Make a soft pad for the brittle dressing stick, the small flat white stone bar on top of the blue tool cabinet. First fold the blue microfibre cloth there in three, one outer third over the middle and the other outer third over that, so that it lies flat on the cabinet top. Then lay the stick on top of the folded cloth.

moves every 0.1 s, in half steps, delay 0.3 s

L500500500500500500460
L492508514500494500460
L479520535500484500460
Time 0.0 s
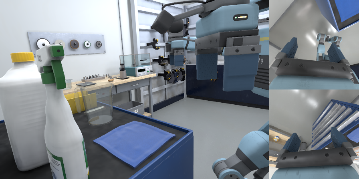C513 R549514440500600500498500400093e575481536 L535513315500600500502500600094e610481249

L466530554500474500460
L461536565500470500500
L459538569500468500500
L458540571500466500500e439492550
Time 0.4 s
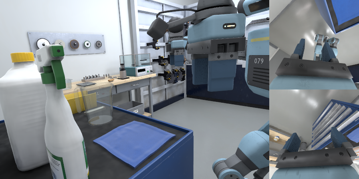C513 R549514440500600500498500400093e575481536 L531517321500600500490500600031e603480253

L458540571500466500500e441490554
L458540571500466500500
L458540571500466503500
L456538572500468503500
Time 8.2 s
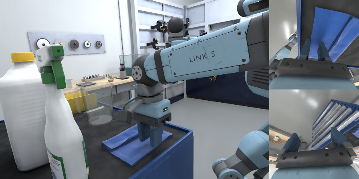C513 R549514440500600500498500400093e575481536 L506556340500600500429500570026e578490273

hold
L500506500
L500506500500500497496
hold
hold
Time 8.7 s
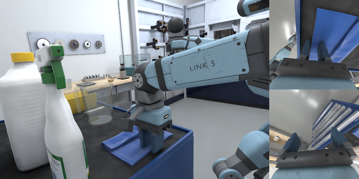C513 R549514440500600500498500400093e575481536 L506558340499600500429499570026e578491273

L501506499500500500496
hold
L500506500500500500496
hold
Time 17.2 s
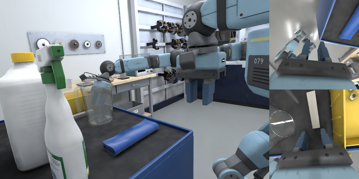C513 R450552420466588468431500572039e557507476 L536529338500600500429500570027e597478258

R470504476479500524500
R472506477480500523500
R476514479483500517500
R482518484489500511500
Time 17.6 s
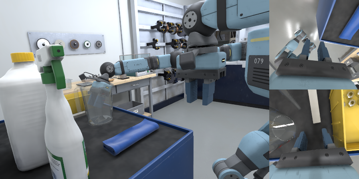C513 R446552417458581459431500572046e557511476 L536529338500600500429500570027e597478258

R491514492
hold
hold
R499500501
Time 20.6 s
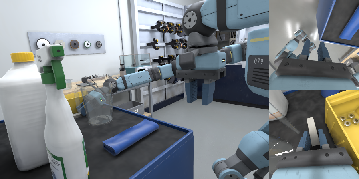C513 R434555409428548450443500582023e559520471 L536529338500600500429500570027e597478258

R500500500500500500496
R500498500
R503488503
R507476507
R516470513
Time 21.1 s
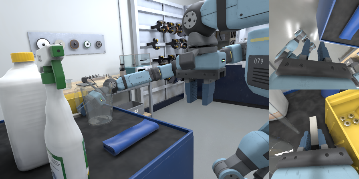C513 R434555409428548451443500582023e559520471 L536529338500600500429500570027e597478258

R526474520
R528480523
R527486521
R517490511
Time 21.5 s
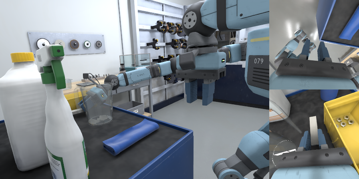C513 R437549412427548451444500583023e558516483 L536529338500600500429500570027e597478258

hold
hold
hold
R523498520500498500500
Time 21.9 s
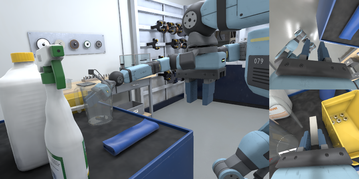C513 R441547415428548451443500582023e558512492 L536529338500600500429500570027e597478258

R550496541500496500500
R568494559500494500500
R577494562500494500500
R584494561499494499500
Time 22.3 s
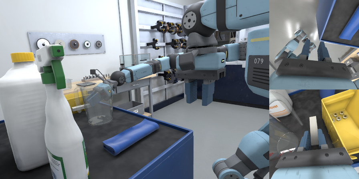C513 R446547419428548450443500582023e559510501 L536529338500600500429500570027e597478258

R588494551499494499500
R595496524500492500500
R599496491500492500500e531508559
R592496459500494500500
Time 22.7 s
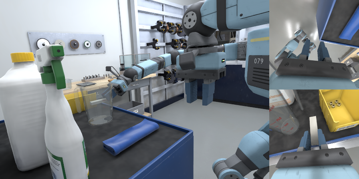C513 R466545433431548446439500579023e567507526 L536529338500600500429500570027e597478258

R580496436500494500500
R575498425500494500500
R572498422500494500500e490518479
R569498416500494500500e484514468
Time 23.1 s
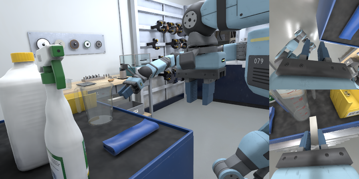C513 R484545425433548443435500576023e571511533 L536529338500600500429500570027e597478258

R559496412500494500500e479516453
R544496405500494500500e474516441
R525494401e470510425
R505494398499496499500e469506412
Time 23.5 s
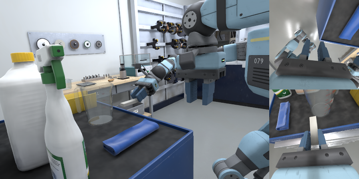C513 R499544407436548441432499573023e568515526 L536529338500600500429500570027e597478258

R490494397e471502407
R483492398500498500500e474496401
R480492398501498501500e480492401
R479498400e486496398
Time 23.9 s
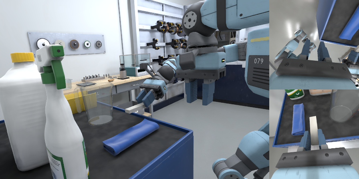C513 R501543381438549438430501571023e561517507 L536529338500600500429500570027e597478258

R480504407499498501500e491500404
R486522429
R490538456
R494542480
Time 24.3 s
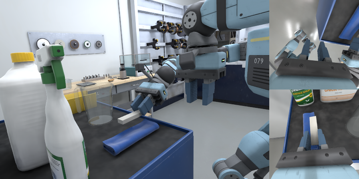C513 R497543362439549438429500570023e558516485 L536529338500600500429500570027e597478258

R496534496
R499518501
hold
R501502501
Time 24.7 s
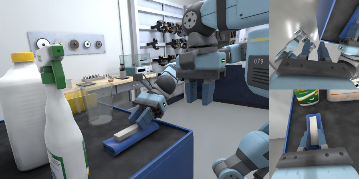C513 R495551355439548437429500570023e559521478 L536529338500600500429500570027e597478258

R500502500
hold
hold
R500500500501500499522
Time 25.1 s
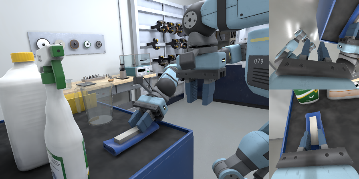C513 R495551355438548437429500570023e559522478 L536529338500600500429500570027e597478258

hold
hold
hold
hold
hold
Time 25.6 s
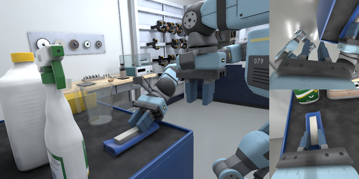C513 R495551355439549438429500570035e559521478 L536529338500600500429500570027e597478258

R500488500
R500470500
R507450507e496466516
R517438517e496460530
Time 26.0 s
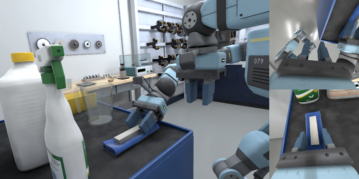C513 R495550355439549438429500570045e558521478 L536529338500600500429500570027e597478258

R531438531e496464541
R545446548e499470561
R551454554
R547462547
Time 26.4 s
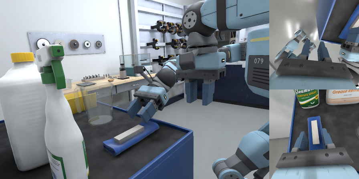C513 R499538359439549438429500570045e557513484 L536529338500600500429500570027e597478258

R531474531
R513490513
hold
R500502500
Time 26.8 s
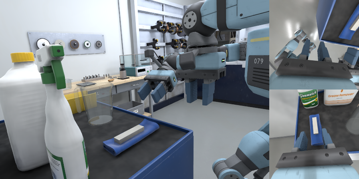C513 R508530369439548438429500570045e558510496 L536529338500600500429500570027e597478258

hold
hold
hold
hold
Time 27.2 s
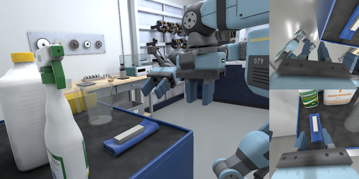C513 R509529370439549438429500570045e558509496 L536529338500600500429500570027e597478258

hold
hold
hold
hold
